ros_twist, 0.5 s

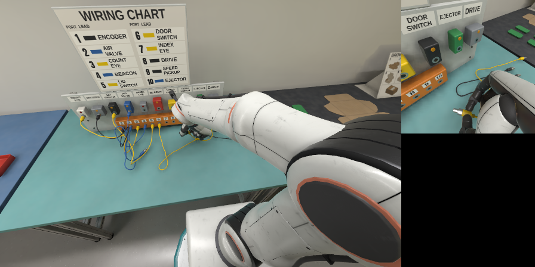R 518 142 931, 18 43 -89, 46 -83 -31, 0, tips 25 51 154, 26 79 157, 9 64 89, -14 61 80, -31 60 72. Base. Head -8 49. Camera 18 146 1495, 65 -9 -75, -14 -99 0

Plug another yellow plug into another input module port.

twist: {linear: {x: 0.010, y: 0.108, z: -0.023}, angular: {x: -0.01, y: 0.01, z: -0.60}}
gripper: {position: 0.000}
thumb: {thumb_x: 0.000, thumb_y: 0.000, thumb_z: 0.000}
index: {index_x: 0.000, index_y: 0.000, index_z: 0.000}
middle: {middle_x: 0.000, middle_y: 0.000, middle_z: 0.000}
ring: {ring_x: 0.000, ring_y: 0.000, ring_z: 0.000}
little: {little_x: 0.000, little_y: 0.000, little_z: 0.000}
cmd_vel: {linear: {x: 0.000, y: 0.000}, angular: {z: 0.000}}
head: {pan: 0.00, tilt: 0.00}
